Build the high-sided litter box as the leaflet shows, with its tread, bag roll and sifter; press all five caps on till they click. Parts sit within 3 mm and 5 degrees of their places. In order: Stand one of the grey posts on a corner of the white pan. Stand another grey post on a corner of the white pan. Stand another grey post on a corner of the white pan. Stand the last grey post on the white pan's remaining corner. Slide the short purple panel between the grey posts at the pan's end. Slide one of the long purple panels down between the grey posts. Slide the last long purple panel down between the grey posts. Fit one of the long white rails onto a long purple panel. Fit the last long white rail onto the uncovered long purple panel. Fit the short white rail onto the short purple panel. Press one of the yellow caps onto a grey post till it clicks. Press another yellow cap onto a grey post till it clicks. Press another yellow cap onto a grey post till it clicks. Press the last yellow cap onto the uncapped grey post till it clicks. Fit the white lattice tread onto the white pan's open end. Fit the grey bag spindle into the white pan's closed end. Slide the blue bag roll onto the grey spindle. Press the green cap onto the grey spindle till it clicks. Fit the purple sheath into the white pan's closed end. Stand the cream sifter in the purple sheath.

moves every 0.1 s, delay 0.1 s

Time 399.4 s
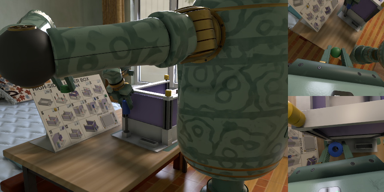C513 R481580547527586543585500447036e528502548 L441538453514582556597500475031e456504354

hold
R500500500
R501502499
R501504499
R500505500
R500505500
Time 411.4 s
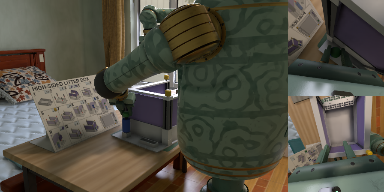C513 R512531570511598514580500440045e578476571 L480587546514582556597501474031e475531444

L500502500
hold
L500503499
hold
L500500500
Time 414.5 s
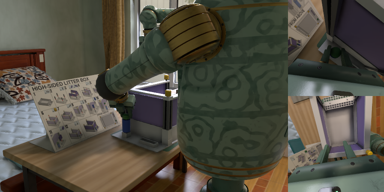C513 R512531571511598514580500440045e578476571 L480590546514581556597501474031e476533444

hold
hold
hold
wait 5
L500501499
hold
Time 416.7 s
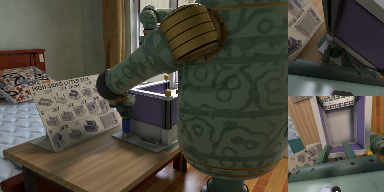C513 R512531570511598514580500440045e578476571 L480590547514582556597501474031e477532444

L501500499500500500523
hold
hold
L500499500
hold
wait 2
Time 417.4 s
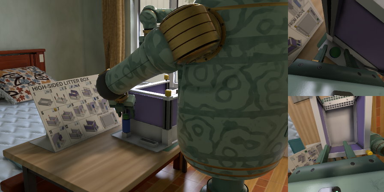C513 R512531570511598514580500440045e578476571 L480590547514582556597501474054e477533444

hold
L498490493
L496480485500500500505
L494472477
L494466472500500500503
L493466469
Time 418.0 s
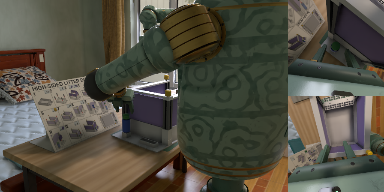C513 R512531570511598514580500440045e578476571 L479582541514582556597501474059e469531438

L492467467500500500505
L491468466
L490468465499500499505
L488470464499498499500
L486473463499496500504
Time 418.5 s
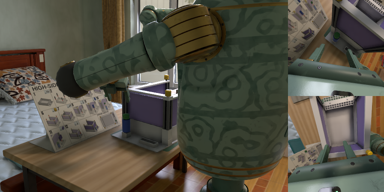C513 R512531570511598514580500440045e578476571 L473563521513581557597501476071e456524421

L483476462499491500500
L480479461498487499504
L478483461497485499500
L477486462497484499504
L476486462498483499500
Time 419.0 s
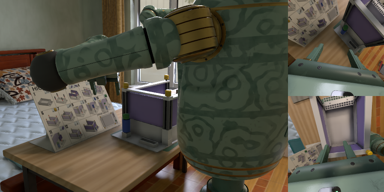C513 R512531570511598514580500440045e578476571 L463552500502583556600500497083e448516401

L476486461498482499504
L477485461498483499500
L478485460497483500504
L477485461497483500500
L477486461498483499504
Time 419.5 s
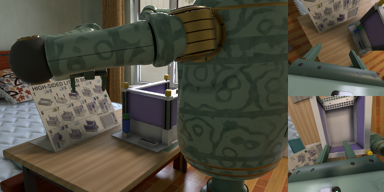C513 R512531570511598514580500440045e578476571 L450544479485585551596500529091e447508382

L478488463498484499500
L481489465498485500500
L485491472498489500500
L490494480498493500500
L495496490499496500500
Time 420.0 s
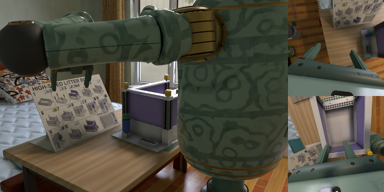C513 R512531570511598514580500440045e578476571 L440538462473586543585500553095e450502367

L499499497500498500504
hold
L500500500499500500497
hold
hold
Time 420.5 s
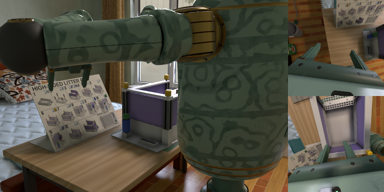C513 R512531570511598514580500440045e578476571 L439538460472587541584501555096e450501366

hold
hold
B500497500
B499494500
B499492500
L502499500 B499489499
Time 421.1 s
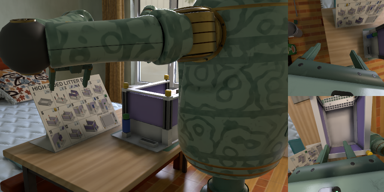C513 R512531571511598514580500440045e579476572 L439538461472587541584500555096e451501367

B499486499
B498484500
B498481500
B498478499
B498475499
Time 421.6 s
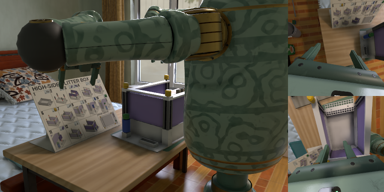C513 R518531578511598514580500440045e584476579 L445538468472587541584501555096e456501374

B497473500
B497471500
B497468499
B496466499
B496463499
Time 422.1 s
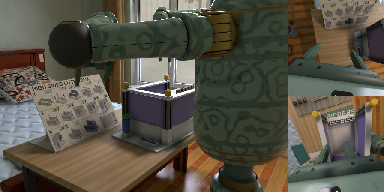C513 R529531592511598514580500440045e594476591 L455538482473587542584500554096e465501386

B496461499
B496459499
B496457499
B495456498
B495454498
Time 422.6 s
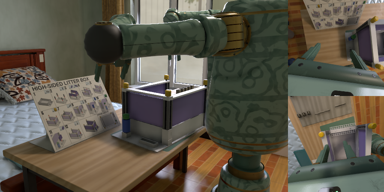C513 R541531608511598514580500440045e608476609 L468538498473587542584501554096e478501404

B495451499
B495449499
B495449499
B495447499
B495446498
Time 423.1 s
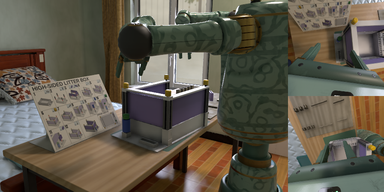C513 R561531632511598514579500439045e625476630 L487538523473587542584501554096e495501426

B494445498
B494444498
B494444498
B494443499
B494442499
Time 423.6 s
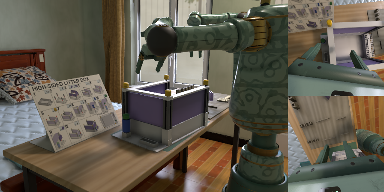C513 R581531656511598514579500438045e645476654 L506538548473587542585501553096e513501451

B494442498
B494441498
B494442499
B494441499
B494441498
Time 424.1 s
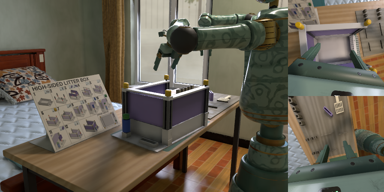C513 R600531680511598513579500438045e666476679 L525538571473587542585501553096e533501477

B494441498
B494442498
B495444499
B495443499
B494444498
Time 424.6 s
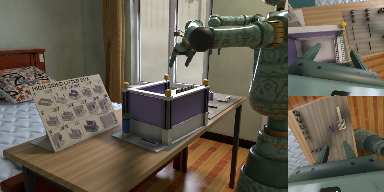C513 R623531707511598513578500438045e688476704 L547538600474587542585501552096e553501503

B494446498
B495446499
B495448499
B495449499
B495450499
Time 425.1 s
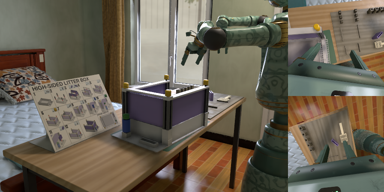C513 R643531731511598513578500437045e708476727 L566538624474587542586501552096e572501527

B495451498
B495453498
B495455499
B496458499
B496459499
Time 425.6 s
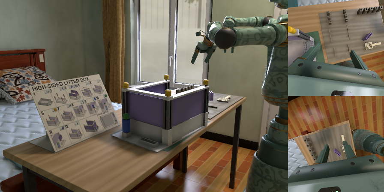C513 R661531751511598513577500437045e725476748 L583538644474587542586501551096e589501548

B496461499
B496464499
B496466499
B497468499
B497470499
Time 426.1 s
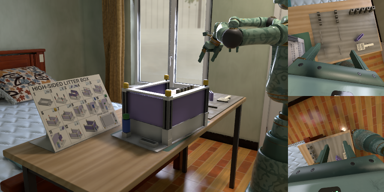C513 R674531767511598513577500436045e740476764 L597538660474587543586501551096e602501564

B497473499
B498476499
B498478500
B498481500
B498484499
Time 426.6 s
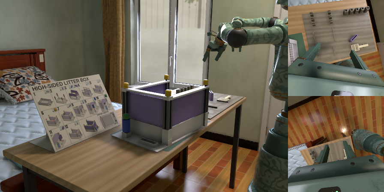C513 R684531778511598513577500436045e749476775 L606538671474587543586501551096e612501576

B498486499
B499488500
B500491500
B500495500
hold
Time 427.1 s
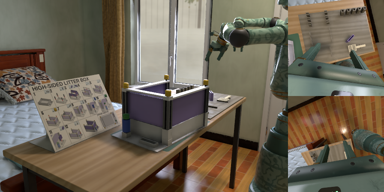C513 R688531783511599513577500436045e754476780 L610538677474587543586501550096e616501582

hold
hold
hold
L502507508500496500500
L504514516500492500500
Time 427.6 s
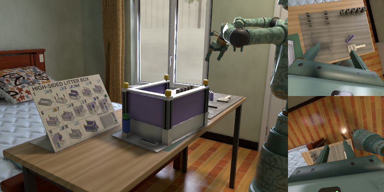C513 R688531783511598513577500436045e754476781 L610538677474587543586501551096e616501582

L506520523500488500500
L508525528500485500504
L509529532500483500500
L509531533500483501497
L509531532501483501500
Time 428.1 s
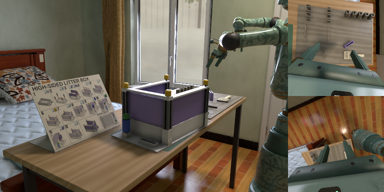C513 R688531783511598513577500436045e754476781 L614552692464587534570501572098e613506601

L509530531501483500500
L510530530500484500500
L511530527500484501500
L513531523501483501500
L515533520501483500504
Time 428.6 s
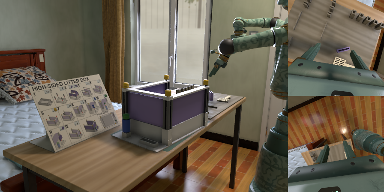C513 R688531783511598513577500436045e754476781 L619569708455587521543501590097e618514627

L516532518501484500500
L516530517501484500497
L516529516500485500500
L516526514500487500500
L512520510500490500500
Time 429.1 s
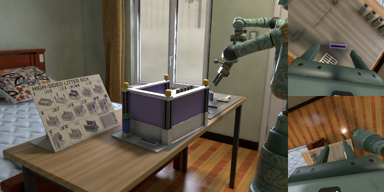C513 R688531783511598513577500436045e754476781 L628586718451587507514501599098e630524646

L508514507500493500500
L504507503501496500500
hold
hold
hold
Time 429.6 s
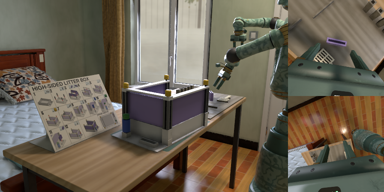C513 R688531783511598513577500436045e754476781 L631591720450587502504500600098e636528652

L497503501
L493508501
L491513501
L489517501
L489518500
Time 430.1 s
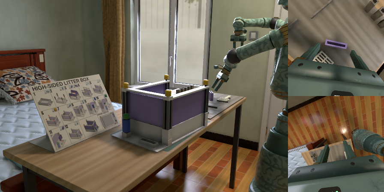C513 R688531783511598513577500436045e754476781 L627596721450587502505500600098e637529652

L489517500500500500503
L489515500
L490514500501500500495
L492511500
L495506500
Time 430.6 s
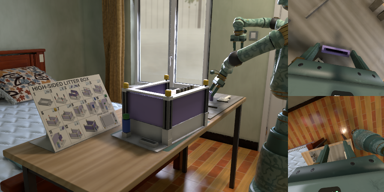C513 R688531783511598513577500436045e754476781 L621605721450587502504500600096e640533652

L498503500
hold
hold
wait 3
L502500500500500500496
L502501499500500500490
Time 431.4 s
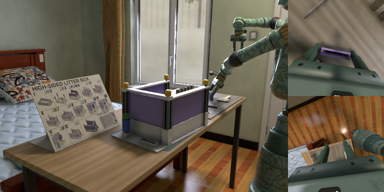C513 R688531783511598513577500436045e754476781 L620606721450587502504500600096e640533653

hold
hold
L501500500500500500460
L501500500500500500460
L501500500500500500490
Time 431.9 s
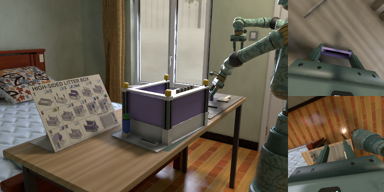C513 R688531783511598513577500436045e754476781 L621607721450587502504500600078e641533653

L500500500500500500490
L500500500500500500490
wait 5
L499488499e494492500
L499476499
L500466498500501500500
L500461496499503500500
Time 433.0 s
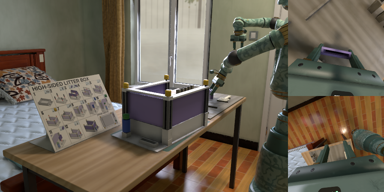C513 R688531783511598513577500436045e754476781 L621602721450587503505500600078e638531652

L497464495499507500500
L495473493500511500500
L492478491500514500500
L490480490500516500500
L491482489500517500500e482487475
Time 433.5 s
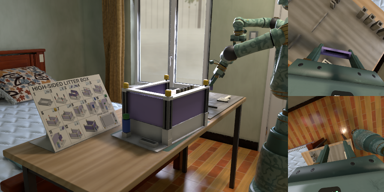C513 R688531783511598513577500436045e754476781 L619585718451587511521500598078e628523643

L492482490500517501500
L492482490500517500500
L491482489500517500500
L491482488500518500500
L491482488500518500500
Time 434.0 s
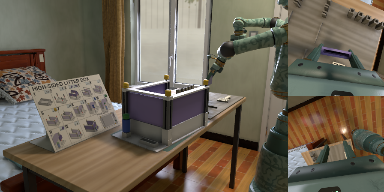C513 R688531783511599513577500436045e754476781 L614576713456586525549500587078e619517629

L492482488500517500500
L494483488500517500500
L494483488500517500500
L495483488500517500500
L497484487500518500500
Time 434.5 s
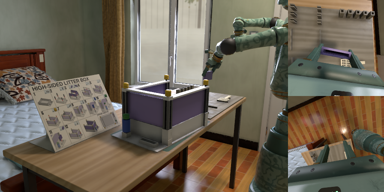C513 R688531783511598513577500436045e754476781 L609566706468586539577500563078e615512613

L500486486500518500500
L501486486500517500500
L501487485500517500500
L501487484500518500500
R500501498 L502487484500518500500
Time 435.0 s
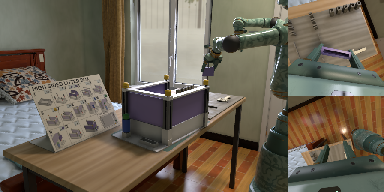C513 R688531783511598513577500436045e754476781 L609558698482586548594500534078e614508600

R496508491497500502500 L503488485499517500500
R490517483494500505503 L503489486499517500500
R485528476491499508500 L503490487500518499500
R481535470488499509495 L502489486500518499500
R481538467486499510500 L501489485500517500500
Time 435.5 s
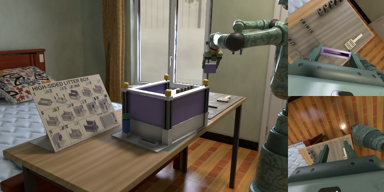C513 R684538776505600505578500437048e753482782 L610551690500586551600500501078e615506590

R481539466486499511500 L500488485500517500500
R482538465487500511500 L501488484500518500500
R482537465487500511500 L501488484500518500500
R482538465486499511500 L502487484500518500500
R482537467486499511503 L501487483500517500500
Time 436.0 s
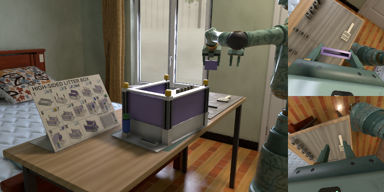C513 R673559758486597481578499438043e751498783 L610545682517586548595500467078e616504585

R482536468487499511500 L502487483500517500500
R482533469487499511497 L502487485499517500500
R483533467487500511500 L501488485499516500500
R484532467487500510500 L501490486500514500500
R485530469488499510500 L501492489500511500500
